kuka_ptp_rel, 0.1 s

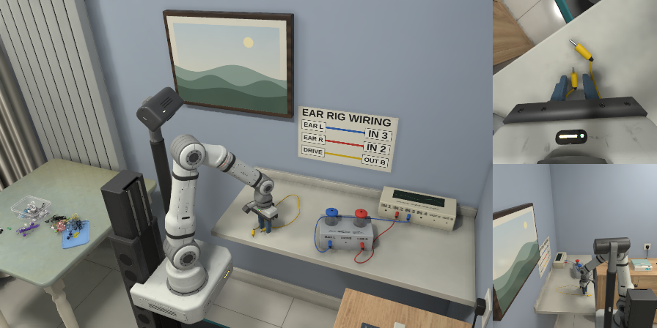R joints -54 7 130 0 43 169, 274 297 12, 0 0 -100, -91 42 0, 30. Torso joints 367. Base. Camera 794 -901 1144, -37 76 -53, 91 40 -6

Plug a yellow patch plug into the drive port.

PTP_REL {A1 0.08, A2 0.01, A3 0.02, A4 0.00, A5 -0.03, A6 -0.08}
GRIP(0.0)
